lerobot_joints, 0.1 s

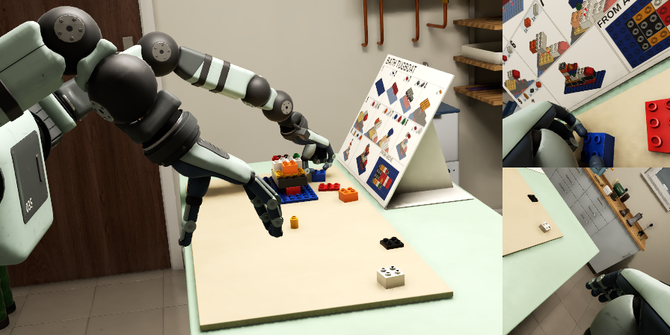R joints 158 69 53 103 77 -15 -68, 463 -372 213, 0 0 -100, 98 21 0, 81, tips 13 -10 103, 18 89 104, 3 89 105, -11 90 102. L joints 121 23 0 64 19 -16 0, 650 452 30, 0 0 -100, -82 -57 0, 17, tips 14 -19 90, 14 -59 91, 6 -37 60, -8 -34 53. Torso joints 603. Base. Camera 496 -1109 490, 0 96 -27, 100 -2 -8
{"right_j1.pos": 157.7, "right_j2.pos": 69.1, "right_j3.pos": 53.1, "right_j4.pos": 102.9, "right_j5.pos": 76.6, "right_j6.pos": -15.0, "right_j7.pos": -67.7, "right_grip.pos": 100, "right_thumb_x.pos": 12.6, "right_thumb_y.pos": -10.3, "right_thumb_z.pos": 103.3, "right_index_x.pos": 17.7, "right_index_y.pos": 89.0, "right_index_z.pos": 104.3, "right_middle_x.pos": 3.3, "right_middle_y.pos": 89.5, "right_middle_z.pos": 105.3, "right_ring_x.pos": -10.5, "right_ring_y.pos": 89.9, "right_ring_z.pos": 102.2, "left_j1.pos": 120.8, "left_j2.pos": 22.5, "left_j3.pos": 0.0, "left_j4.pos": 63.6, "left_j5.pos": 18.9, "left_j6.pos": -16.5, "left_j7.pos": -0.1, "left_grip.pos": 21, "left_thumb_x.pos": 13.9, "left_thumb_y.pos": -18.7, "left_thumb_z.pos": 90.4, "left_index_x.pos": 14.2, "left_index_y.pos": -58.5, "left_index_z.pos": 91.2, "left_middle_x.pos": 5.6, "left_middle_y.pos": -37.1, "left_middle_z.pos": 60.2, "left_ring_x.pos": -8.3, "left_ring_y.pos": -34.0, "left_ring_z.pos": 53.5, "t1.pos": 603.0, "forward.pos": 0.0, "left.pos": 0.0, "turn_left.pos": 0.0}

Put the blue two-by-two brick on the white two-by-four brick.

{"right_j1.pos": 157.8, "right_j2.pos": 69.1, "right_j3.pos": 53.1, "right_j4.pos": 102.9, "right_j5.pos": 76.7, "right_j6.pos": -15.0, "right_j7.pos": -67.8, "right_grip.pos": 100, "right_thumb_x.pos": 12.5, "right_thumb_y.pos": -10.2, "right_thumb_z.pos": 103.3, "right_index_x.pos": 17.8, "right_index_y.pos": 89.0, "right_index_z.pos": 104.3, "right_middle_x.pos": 3.3, "right_middle_y.pos": 89.5, "right_middle_z.pos": 105.3, "right_ring_x.pos": -10.6, "right_ring_y.pos": 89.9, "right_ring_z.pos": 102.2, "left_j1.pos": 121.9, "left_j2.pos": 22.4, "left_j3.pos": -0.3, "left_j4.pos": 63.7, "left_j5.pos": 19.2, "left_j6.pos": -17.3, "left_j7.pos": -0.3, "left_grip.pos": 2, "left_thumb_x.pos": 13.9, "left_thumb_y.pos": -22.6, "left_thumb_z.pos": 89.5, "left_index_x.pos": 15.0, "left_index_y.pos": -54.6, "left_index_z.pos": 90.3, "left_middle_x.pos": 5.6, "left_middle_y.pos": -37.1, "left_middle_z.pos": 59.1, "left_ring_x.pos": -8.3, "left_ring_y.pos": -34.0, "left_ring_z.pos": 51.8, "t1.pos": 603.0, "forward.pos": 0.0, "left.pos": 0.0, "turn_left.pos": 0.0}
